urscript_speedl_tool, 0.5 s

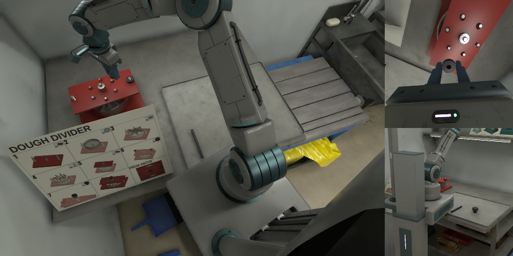R -283 623 523, 0 100 0, -80 0 60, 31. Base. Camera 809, 2 90 43, 100 -2 0

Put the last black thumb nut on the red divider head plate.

speedl(in_tool([0.162, 0.119, 0.006, 0.00, 0.01, -0.70]), a=5)
rq_move(254)
set_base([0.000, 0.000, 0.000])
